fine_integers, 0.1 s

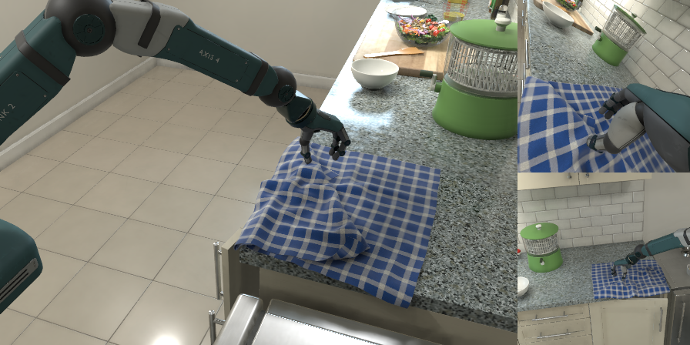R 594 -473 976, 13 2 -99, 63 -77 7, 46, tips 15 17 124, 21 77 126, 4 77 125. Camera -310 -640 1523, 79 27 -55, 33 -94 1
59367,-47310,97566,29255,10451,1989,4552,1499,1677,12420,2088,7730,12560,404,7727,12522

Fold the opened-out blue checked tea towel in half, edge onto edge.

60631,-45794,95869,29874,9885,2622,4682,1510,1560,12418,2084,7803,12555,408,7801,12517
